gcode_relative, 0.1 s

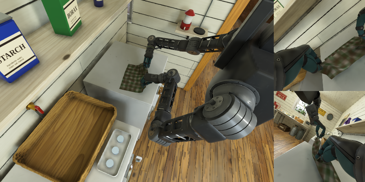R 500 -229 81, -22 48 -85, -23 82 52, 0, tips 5 53 119, 20 45 124, 5 65 126, -12 50 121. L 419 -25 115, 31 14 -94, -90 -27 -34, 0, tips 13 -41 124, 21 -48 125, 2 -50 126, -12 -47 122. Base. Camera 188 552 860, 26 -53 -80, -83 -54 9

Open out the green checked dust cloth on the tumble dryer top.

T1 G91 G1 X-9.0 Y-2.3 Z-7.8 A-0.5 B-1.2 C3.7 S0.0
T2 G91 G1 X-11.4 Y-2.2 Z-16.3 A0.1 B-0.5 C0.6 S0.1
